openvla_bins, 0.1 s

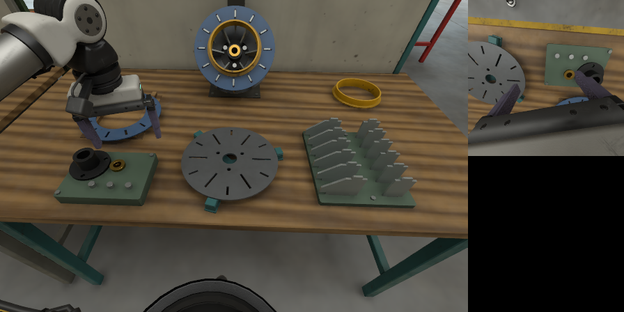R -222 -41 482, 1 68 73, -97 19 -17, 110. Base. Camera 499, 0 -68 -73

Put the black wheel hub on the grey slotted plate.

112 129 129 128 128 128 255 128 128 128
